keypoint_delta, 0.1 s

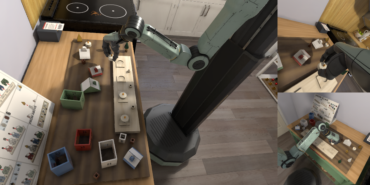R -62 586 697, 0 100 1, -68 -1 74, 27, tips 19 30 149, 31 76 150, 8 78 150, -14 52 67. Base. Camera 695, 12 78 61, 99 -15 0

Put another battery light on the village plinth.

R515501479494500511509501485t501510497i499495499m500496499r500500500
